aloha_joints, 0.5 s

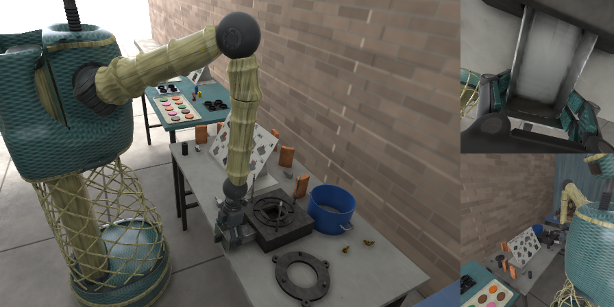R joints 128 38 -29 121 -32 -1 -16, 387 -586 41, -7 0 -100, 3 -100 0, 88. Torso joints 706. Base. Camera 14 -1231 892, 41 73 -54, 88 -47 3
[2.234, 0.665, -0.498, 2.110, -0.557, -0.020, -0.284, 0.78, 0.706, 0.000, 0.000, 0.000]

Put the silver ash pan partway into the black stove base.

[2.229, 0.671, -0.480, 2.101, -0.541, -0.003, -0.269, 0.68, 0.706, 0.000, 0.000, 0.000]
